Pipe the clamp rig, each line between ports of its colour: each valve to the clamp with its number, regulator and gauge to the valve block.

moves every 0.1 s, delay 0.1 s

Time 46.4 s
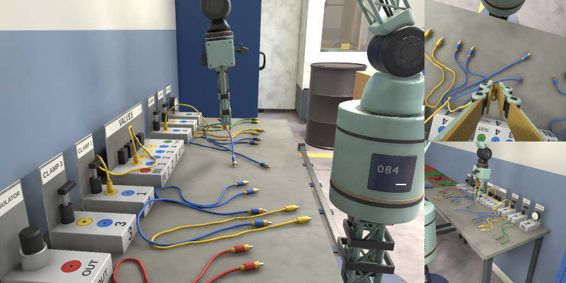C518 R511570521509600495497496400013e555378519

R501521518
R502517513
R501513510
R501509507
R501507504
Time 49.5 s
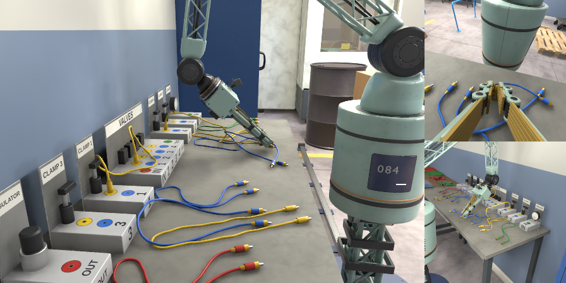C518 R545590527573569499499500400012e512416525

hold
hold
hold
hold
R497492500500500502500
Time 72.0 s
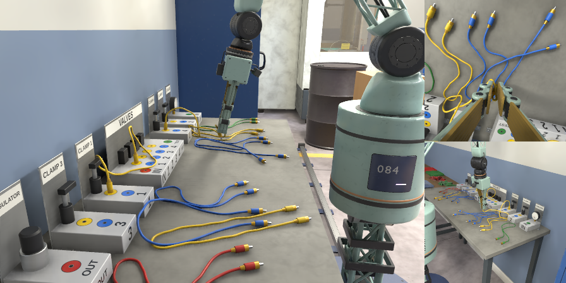C518 R510580537479598499500499400012e551381532

hold
hold
R498491498
R496483497501501500500
R496484496502501500500
R495490496
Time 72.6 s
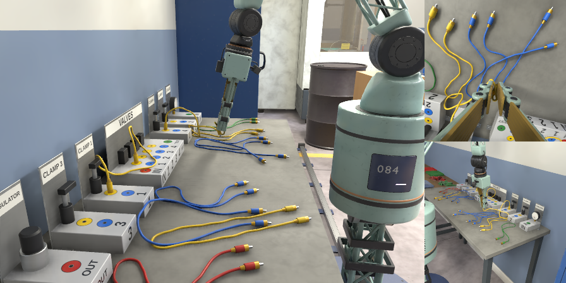C518 R509577536479598499499499400012e554379530

R497495496
R498495496
R497495496501499500500
R497496496
R498495496501500500500
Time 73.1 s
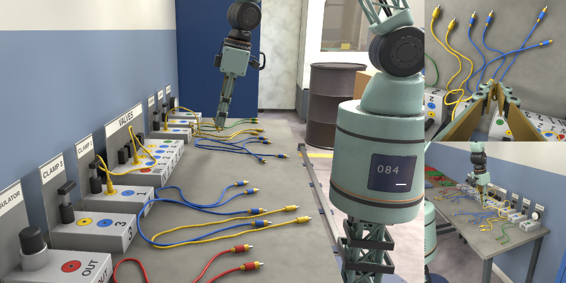C518 R507573534479598501499501400012e558376527

R497494497
R499496495
R498496495
R497496495501499500500
R499497495
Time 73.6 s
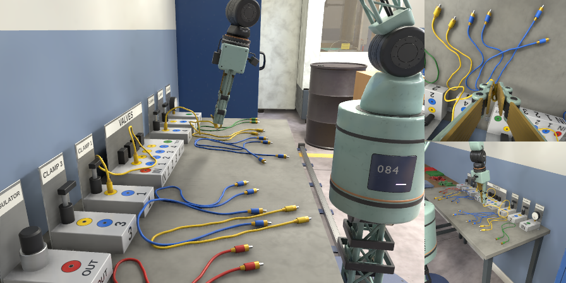C518 R505570532478598502499502400012e561375524

R496494496502500500500
R493493493503500501500
R495495488505499500500
R488490487506498502500
R489490486506499502500
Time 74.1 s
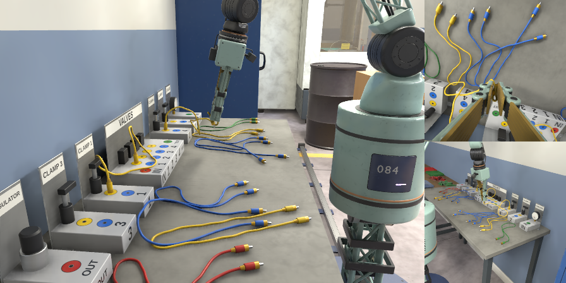C518 R504567529480598505501505400012e562374519

R492492484506499501500
R483489482508498503500
R482493481509498503500
R482495480509498504500
R480496481509498506500
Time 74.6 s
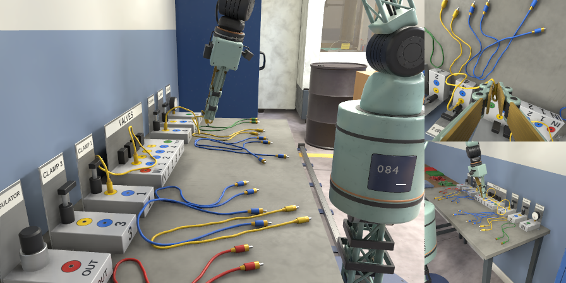C518 R497563521477596517503518402012e563373508

R479498481508498508500
R478501483507499509500
R478504487506500511500
R477508491505500512500
R476510494502500513500
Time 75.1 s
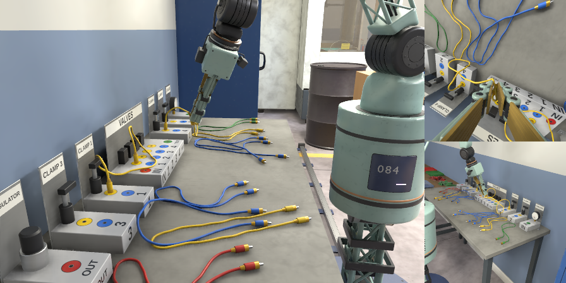C518 R487564512465589529502532405012e557377495

R475514497500501513500
R473517500497503514500
R469520502494504515500
R466520504494503512500
R464517504
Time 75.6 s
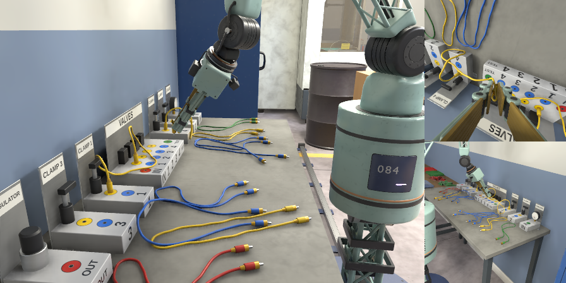C518 R473571511447579530490529405012e541388490

R468512504
R474508503
R482504503499499501500
R489502503
R495501503
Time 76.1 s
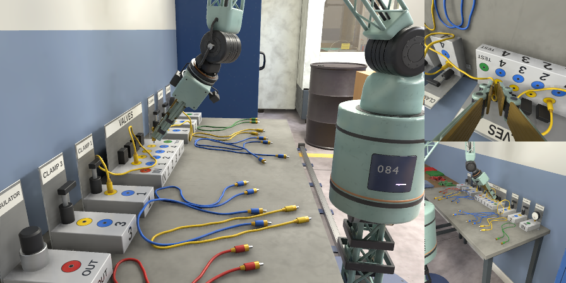C518 R458577512444578528488526404012e532396492

R498500501
hold
R500500500
hold
R501502500
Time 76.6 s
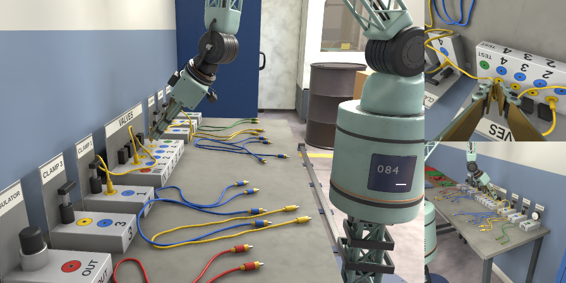C518 R456577512443577527488525404012e531397493

R501504500499500500500
R501505500
R500506500
R500506500
R499506500
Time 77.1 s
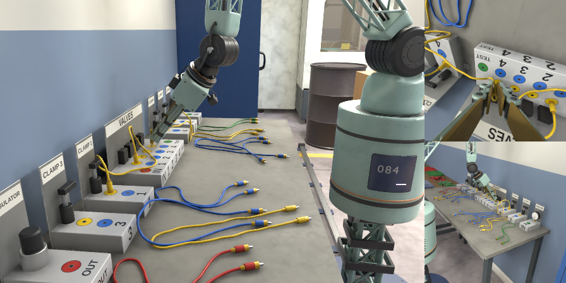C518 R456579512443578527488524404012e529398493

R500505500
R500507500
R499508500
R499509500
hold
